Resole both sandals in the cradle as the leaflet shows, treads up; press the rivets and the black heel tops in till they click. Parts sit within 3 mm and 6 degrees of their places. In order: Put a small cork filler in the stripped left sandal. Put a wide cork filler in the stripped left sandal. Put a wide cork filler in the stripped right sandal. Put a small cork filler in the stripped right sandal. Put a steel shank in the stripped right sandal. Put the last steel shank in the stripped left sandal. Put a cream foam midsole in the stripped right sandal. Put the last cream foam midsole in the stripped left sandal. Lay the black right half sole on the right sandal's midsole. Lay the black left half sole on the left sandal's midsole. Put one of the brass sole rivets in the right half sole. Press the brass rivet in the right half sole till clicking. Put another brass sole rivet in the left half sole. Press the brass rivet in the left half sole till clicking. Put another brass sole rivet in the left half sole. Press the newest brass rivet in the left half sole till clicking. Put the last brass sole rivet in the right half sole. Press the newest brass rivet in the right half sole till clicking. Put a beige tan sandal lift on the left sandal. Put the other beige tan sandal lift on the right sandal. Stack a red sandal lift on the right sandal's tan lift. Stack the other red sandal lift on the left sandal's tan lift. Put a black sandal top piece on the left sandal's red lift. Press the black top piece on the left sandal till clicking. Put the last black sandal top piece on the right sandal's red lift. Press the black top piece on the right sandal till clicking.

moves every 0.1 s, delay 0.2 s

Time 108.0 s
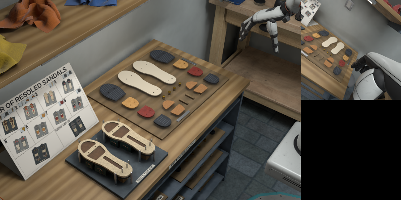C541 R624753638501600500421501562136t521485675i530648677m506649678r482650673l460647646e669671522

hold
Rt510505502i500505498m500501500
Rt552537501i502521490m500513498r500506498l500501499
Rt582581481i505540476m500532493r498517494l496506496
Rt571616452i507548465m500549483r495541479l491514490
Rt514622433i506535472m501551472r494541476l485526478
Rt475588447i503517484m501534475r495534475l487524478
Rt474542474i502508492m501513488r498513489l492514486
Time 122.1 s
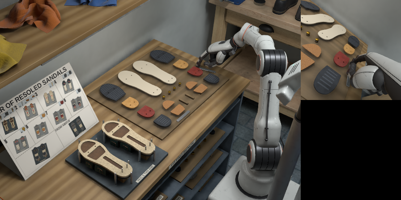C541 R589821680501600499421501561000t546610634i541656672m507557591r486554583l468553578e616727566

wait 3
R500500499i499499501
hold
hold
R501500500i500499500
hold
R500500499
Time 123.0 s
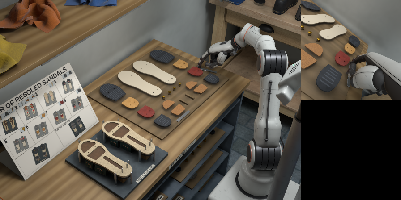C541 R590821679501600499421502561000t546610634i541656673m507557591r486554583l468553578e616726565

R499498499
R498496500
R499488501
R499476500
R500470499
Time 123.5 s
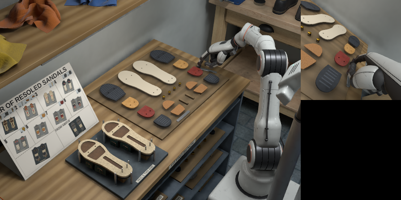C541 R589820679501600499421502561000t546610634i541656672m507557591r486554583l468553578e616726565

R500473499
R500482499i500501500
hold
R500498499
hold
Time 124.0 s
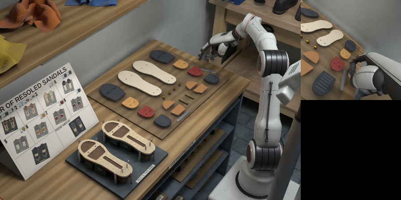C541 R589808679501600499421502561000t546610634i541656672m507557590r486554583l468553578e616725563

hold
R498492494
R496486487500499500500
R490489471500496500500
R484498456500494500500
R481503449500492500500
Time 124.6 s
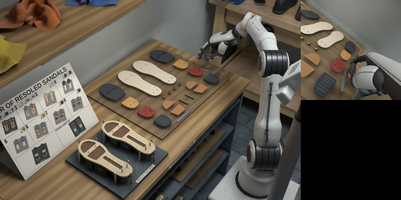C541 R588805677501600499421502561000t546610634i541657672m507557591r486554583l468553578e615724560

R481504448500491500500
R481504448499491500500
R480504447499490500500
R481505448499490500500
R481505448499490501500
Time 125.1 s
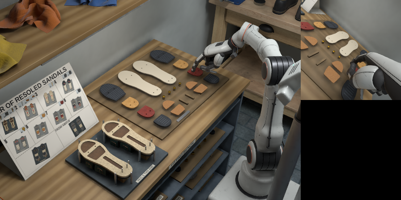C541 R579807651502600500413501549000t546610634i541657672m507557591r486554583l468553578e614717540

R481505448498491501500
R481504448498491500500
R480504448498490500500
R480505448499490500500
R481505449499491501500
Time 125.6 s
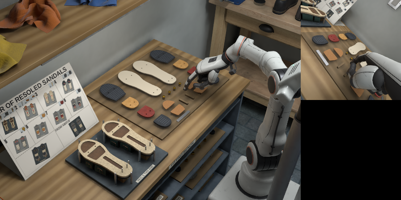C541 R568810622502600501405501532000t546610634i541657672m507557591r486554583l468553578e615715519

R481505449498491501500
R483504454498492500500
R486504461499494500500
R490505474
R495506486498499501500
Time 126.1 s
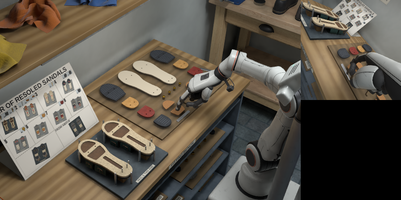C541 R558813595502600501401502516000t546610634i541657672m507557591r486554583l468553578e622718502

R498504495
hold
hold
hold
hold
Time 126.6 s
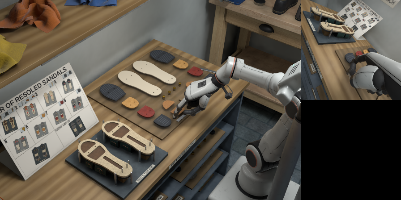C541 R555815587502600500401502513000t546610634i541657672m507557591r486554583l468553578e625719498

hold
R500500502
hold
hold
hold
R502508499
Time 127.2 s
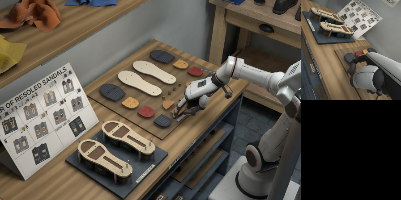C541 R555815588502600500401502513000t546610634i541657672m507557591r486554583l468553578e624719499

R504517499
R503517500
R502512500
R504505502
R507501503
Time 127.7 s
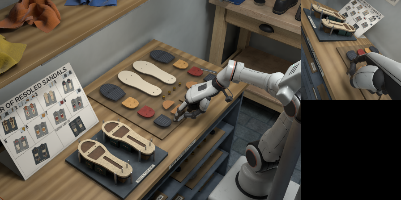C541 R556821588502600499401502513000t546610634i541657672m507557591r486554583l468553578e624718500

R508500504
R508500503
R505500502i500499500
hold
hold
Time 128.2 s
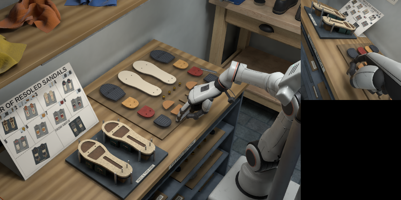C541 R559822589501600500401501513000t546610634i541657672m507557590r486554583l468553578e622718500

R503500504
R506500508
R507500510
R507500510
R507500509
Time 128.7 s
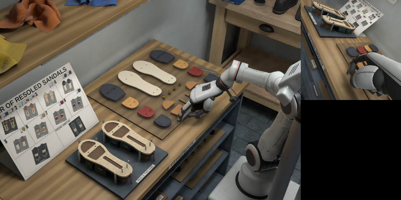C541 R561822591501600500401501513000t546610634i541656672m507557590r486554583l468553578e621718501

R508500509
R508500509
R507500509
hold
R501500501
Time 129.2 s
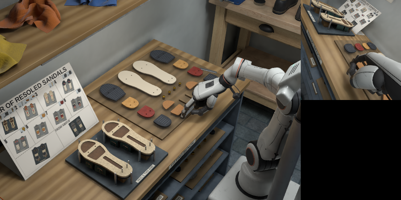C541 R565822596501600499401501513000t546610634i541656672m507557590r486554583l468553578e619717505

hold
hold
R499498499
R498494498
R499482498
R500472499
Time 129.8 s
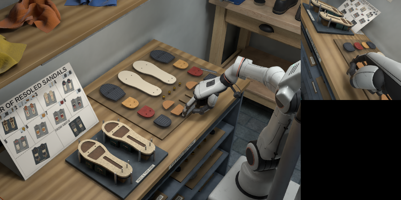C541 R566822597501600499401502513000t546610634i541656672m507557590r486554583l468553578e618717506

R500471500
R500478500
R500488501
hold
R500500500
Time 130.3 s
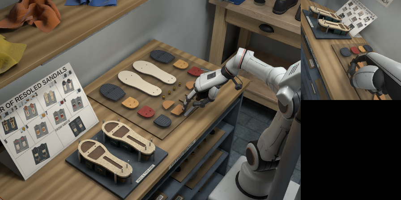C541 R565810596501600500401501513000t546610634i541656672m507557590r486554583l468553578e620718501

hold
R501498501
R503492504
R506488511500501500500
R515492526500506500500
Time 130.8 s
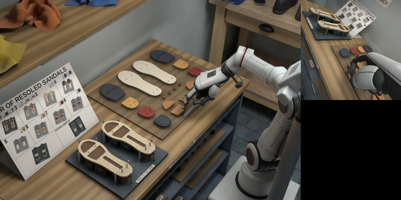C541 R565809597502600500401502513000t546610634i541656672m507557591r486554583l468553578e619718501

R523500540500510500500
R527505547500513500500
R528506549500514500500
R529506549501514499500
R528507548501514499500
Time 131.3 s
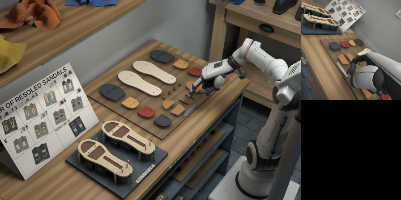C541 R574806612501600499404501526000t546610634i541656672m507557590r486554583l468553578e616716511

R527506547501514499500
R528506548502514499500
R528506547502514499500
R528506547502514499500
R527505548502514500500
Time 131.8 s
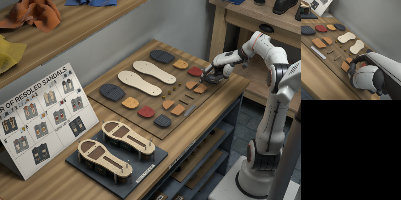C541 R590809639501600498414502551000t546610634i541656672m507557590r486554583l468553578e615716530

R528505547502514500500
R525505542502512499500
R521505536502509499500
R513505523502505499500
R507506512
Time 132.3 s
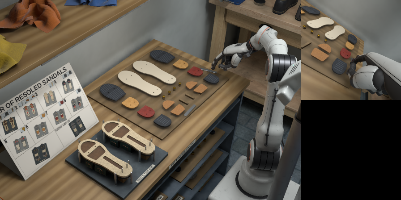C541 R605813664500600497429502571000t546610634i541656672m507557590r486554583l468553578e618719548

R502504504
R500500501501501500500
hold
hold
hold
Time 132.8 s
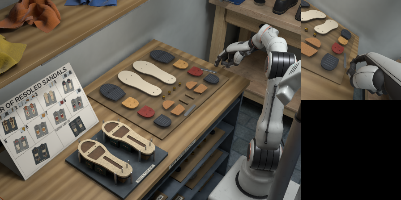C541 R609815671500600498433502574000t546610634i541656672m507557590r486554583l468553578e620721554

hold
R500499498
hold
hold
R499499499
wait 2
R500508499
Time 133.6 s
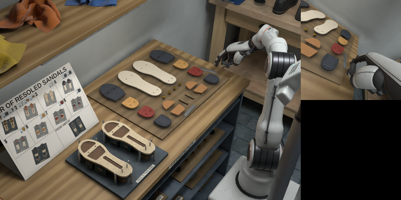C541 R609815671500600499433501574000t546610634i541656672m507557590r486554583l468553578e620721553

R500516499
R500517499
R500511499
R499505495
R497501492
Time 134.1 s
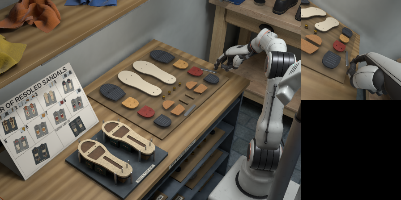C541 R609821671500600499433501574000t546610634i541656672m507557591r486554583l468553578e620722555

R496498491
R496499491
hold
R499499498
hold
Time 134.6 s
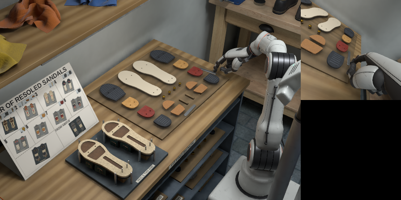C541 R607822667500600499433501574000t546610634i541656672m507557590r486554583l468553578e619721552

hold
R501498500
R501494501
R501482501
R500471500
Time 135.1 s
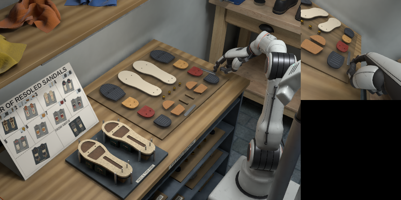C541 R607821667500600499433501574000t546610634i541656672m507557590r486554583l468553578e619720552

R500471499
R500477499
R500488500
R500496500
hold
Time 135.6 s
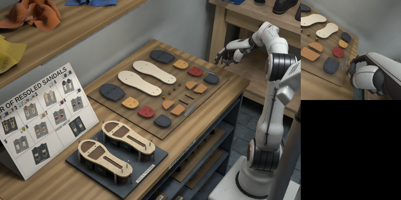C541 R608809668501600499433501574000t546610634i541656672m507557590r486554583l468553578e619719549

hold
R495493501
R488489503
R474498508
R461511513
R459517514
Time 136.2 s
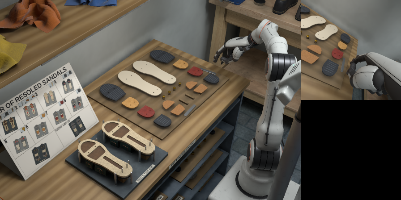C541 R605806669500600499433501574000t546610634i541656672m507557590r486554583l468553578e618719549

R465515512
R477512508
R488510503
R496505500
R499501499
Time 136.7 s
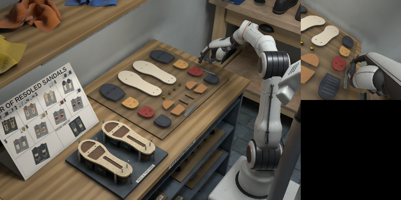C541 R587813675501600498433502574000t546610634i541656672m507557590r486554583l468553578e614722556

hold
hold
R500507499
R500515499
R500516499500499500500
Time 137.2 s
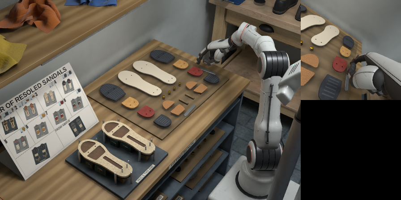C541 R586815676501600499433501574000t546610634i541656672m507557590r486554583l468553578e614722557

R501511499
R504505497
R507501495
R508499495
R507499495
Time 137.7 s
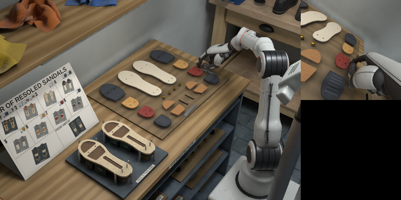C541 R587822675501600499432501574000t546610634i541656672m507557590r486554583l468553578e614723559

R505499496
hold
hold
hold
R498497500
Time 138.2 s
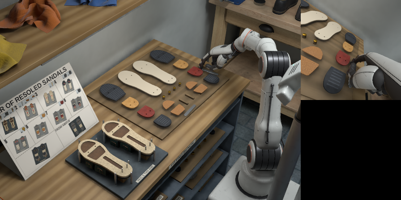C541 R590822674500600499432501574000t546610634i541656672m507557590r486554583l468553578e615722557

R497493501
R498482500
R500472499
R500471499
R500478499
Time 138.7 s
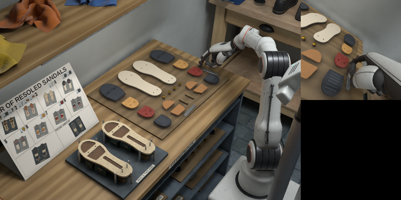C541 R589816674501600499432501574000t546610634i541656672m507557590r486554583l468553578e615722556

R500488499
R500495499
hold
hold
R503493498500501500500
R508489495500502500500
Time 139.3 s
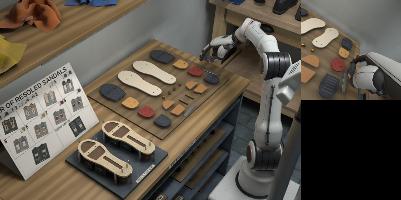C541 R589808674501600499432501574000t546610634i541656672m507557590r486554583l468553578e615721554

R519498489501506500500
R530512483500510500500
R532516482500510500500
R526515484500508499500
R517513489499506499500
